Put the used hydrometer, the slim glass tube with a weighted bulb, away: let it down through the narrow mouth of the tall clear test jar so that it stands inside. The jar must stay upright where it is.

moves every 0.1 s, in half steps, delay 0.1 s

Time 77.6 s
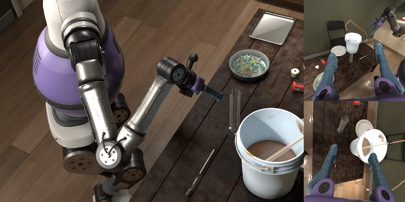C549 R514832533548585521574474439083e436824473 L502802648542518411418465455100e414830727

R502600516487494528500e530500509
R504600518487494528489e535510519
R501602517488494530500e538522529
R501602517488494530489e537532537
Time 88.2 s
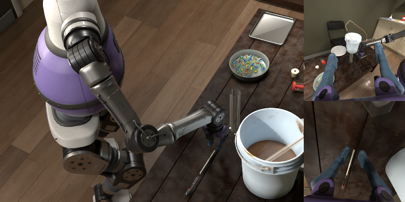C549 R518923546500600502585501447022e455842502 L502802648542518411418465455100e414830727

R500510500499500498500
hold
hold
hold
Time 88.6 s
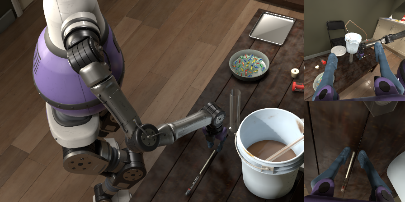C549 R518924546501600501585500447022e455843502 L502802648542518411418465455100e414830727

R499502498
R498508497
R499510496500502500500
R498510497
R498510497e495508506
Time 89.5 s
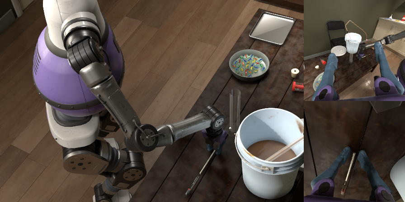C549 R518928545501600501585500447022e454844504 L502802648542518411418465455100e414830727

R500506500
R500508500
R500508500
R500500500
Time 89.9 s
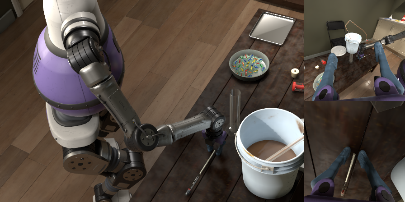C549 R518929545501600501585500447022e454845504 L501802648542518411418465455100e414830727

hold
hold
hold
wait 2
R500502500500500500478
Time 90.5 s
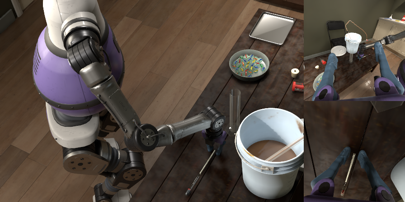C549 R518929545501600501585500447022e454844504 L502802648542518411418465455100e414830727

R500504500
hold
hold
hold
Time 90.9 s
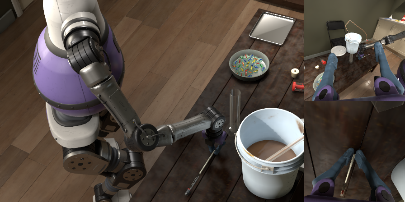C549 R518929545501600501585500447004e454845504 L502802648542518411418465455100e414830727

R500490500504500499500
R500480500509500495500
R499466496514500492500
R499456496519500488500
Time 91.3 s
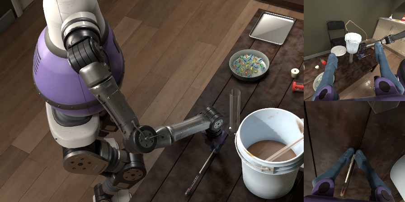C549 R518925545505600507585500447004e452843499 L502802648542518411418465455100e414830727

R495442491525500486500
R491432489529500482500
R491430485531500481500
R488432481531500481500
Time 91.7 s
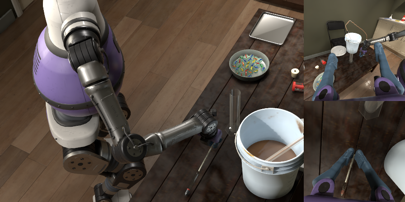C549 R516911542517595527584500446004e443835485 L502802648542518411418465455100e414830727

R484432477531500481500
R481434472532500480500e448438439
R480436468532498480500
R479440466531498481500
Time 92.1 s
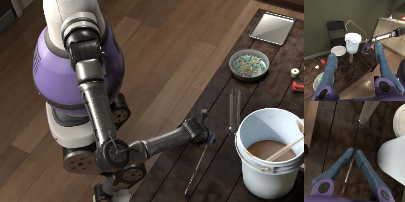C549 R512896536530582548585500447004e432821471 L502802648542518411418465455100e414830727

R478444462531500481500e446444463
R476446460531500481500e424482483
R478450462531500481500
R480452465531500481500
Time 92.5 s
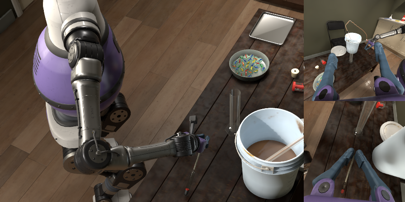C549 R507884528541564565585500447004e416816466 L502802648542518411418465455100e414830727

R484440469532502480500
R488426474532502480500
R491412482528500481500
R494404489526500482500
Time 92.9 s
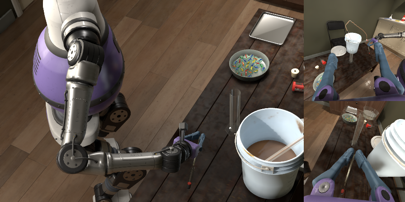C549 R504868523549541577584500446004e400823472 L502802648542518411418465455100e414830727

R498400497526502485500
R501398502523502487500
R505398506520500487500
R509400511519500488500e497502502
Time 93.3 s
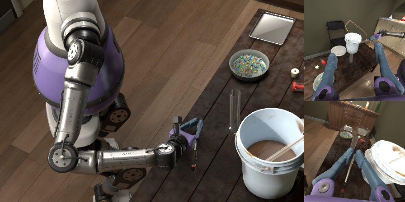C549 R504845523553522582584500446004e395825475 L502802648542518411418465455100e414830727

R514402517517502489500e506500498
R518404524517502489500e513500497
R523406530515502491500
R528410536513502490500
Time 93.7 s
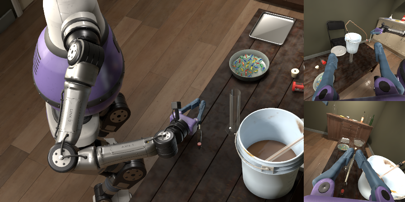C549 R508824528555508583583500445004e398824473 L502802648542518411418465455100e414830727

R534418544511502491500
R539426553511502494500
R545440561508504494500
R549456566505504496500
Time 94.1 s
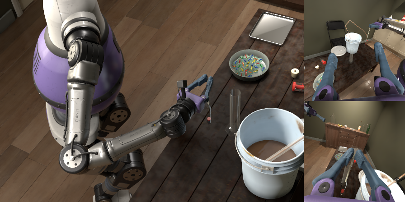C549 R517808540556500583583500444004e410822470 L502802648542518411418465455100e414830727

R546474563
R541488556
R534500544500502500500
R527506532
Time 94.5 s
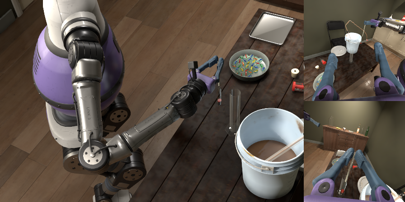C549 R526804552557498582582500443004e425816467 L502802648542518411418465455100e414830727

R519506521500502500500
R510506513e516490498
hold
R501502502
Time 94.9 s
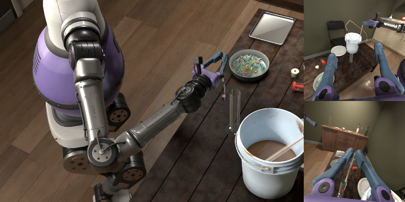C549 R528805555558498582582500442004e429815467 L502802648542518411418465455100e414830727

hold
hold
R512500516
R527500535
R538502546
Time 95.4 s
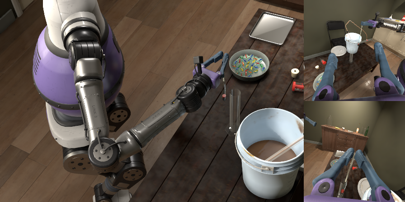C549 R530805558558498582582500442004e435814468 L502802648542518411418465455100e414830727

R541504552
R537506547
R529510538
R521518527
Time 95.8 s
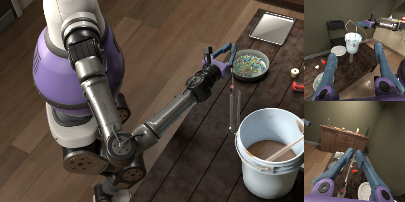C549 R538806569558498582582500442004e447813472 L502802648542518411418465455100e414830727

R514524517
R506528508
R502530503
R500532500
